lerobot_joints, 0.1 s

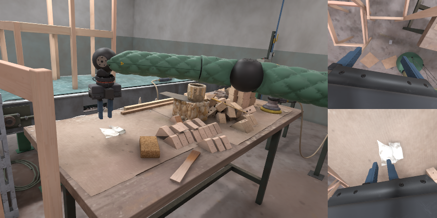R joints 94 -15 -94 31 -84 90 -124, 965 274 828, 0 0 -100, -17 -99 0, 25. L joints -53 87 73 104 93 -110 11, 559 735 951, 0 0 -100, 0 -100 0, 110. Torso joints 450. Camera 261 684 1125, 66 -69 -31, -70 -71 8
{"right_j1.pos": 94.2, "right_j2.pos": -15.4, "right_j3.pos": -93.8, "right_j4.pos": 30.6, "right_j5.pos": -84.2, "right_j6.pos": 90.5, "right_j7.pos": -124.2, "right_grip.pos": 22, "left_j1.pos": -53.0, "left_j2.pos": 86.8, "left_j3.pos": 73.3, "left_j4.pos": 103.6, "left_j5.pos": 92.7, "left_j6.pos": -109.7, "left_j7.pos": 11.3, "left_grip.pos": 100, "t1.pos": 450.0}

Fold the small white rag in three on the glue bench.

{"right_j1.pos": 94.0, "right_j2.pos": -15.4, "right_j3.pos": -93.9, "right_j4.pos": 30.7, "right_j5.pos": -84.3, "right_j6.pos": 90.3, "right_j7.pos": -124.4, "right_grip.pos": 22, "left_j1.pos": -53.0, "left_j2.pos": 86.8, "left_j3.pos": 73.3, "left_j4.pos": 103.6, "left_j5.pos": 92.7, "left_j6.pos": -109.7, "left_j7.pos": 11.3, "left_grip.pos": 100, "t1.pos": 449.8}
